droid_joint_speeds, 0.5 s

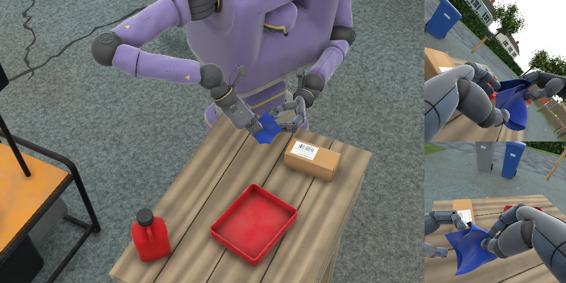R joints 109 85 -116 135 62 -46 78, 412 -286 960, -6 45 -89, 98 -14 -13, 2, tips 26 29 106, 26 47 106, 7 47 106. L joints 26 1 -59 91 20 -12 87, 408 -201 924, -14 -99 -3, -99 14 1, 40, tips 17 -13 105, 26 -68 106, 7 -68 106. Torso joints 328. Camera 1289 -881 2112, -58 30 -75, 52 85 -6

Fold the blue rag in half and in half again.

[0.00, 0.00, 0.00, 0.00, 0.00, 0.00, 0.00, 1.00, 0.000, 0.000, 0.000, 0.000, 0.000, 0.000, 0.000, 0.000, 0.000, 0.00, -0.01, 0.00, -0.01, 0.00, 0.00, 0.00, 0.74, 0.018, -0.028, 0.001, 0.000, 0.016, 0.002, 0.000, 0.016, 0.002, 0.000]
